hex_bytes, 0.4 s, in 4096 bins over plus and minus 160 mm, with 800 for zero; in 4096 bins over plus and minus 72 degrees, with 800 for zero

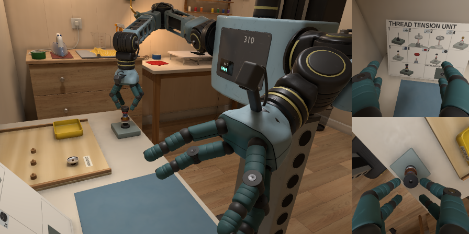R -162 323 874, 0 100 0, -98 0 18, 35, tips 19 -26 131, 19 25 131, -19 25 131, -19 -24 131. L 26 178 220, -74 47 -49, -55 0 83, 112, tips 19 66 131, 19 -66 131, -19 -66 131, -19 66 131. Base. Camera 428, 2 38 92, 100 -6 0

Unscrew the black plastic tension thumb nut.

850751801806803D1AB23800800800800800800800800800800800800800800800800800800000800800800800800800800800800800800800800800800
